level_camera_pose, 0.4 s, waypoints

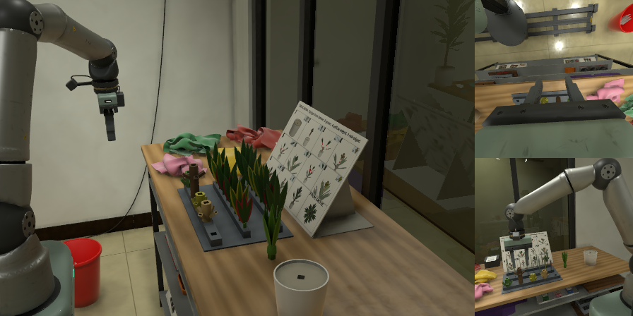R -361 443 1330, 0 100 0, -29 0 96, 46. Base. Camera 703, -1 37 93, 100 2 0
R410611583500600500471500596046 B500500500

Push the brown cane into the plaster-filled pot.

R432620590500600500471500596046
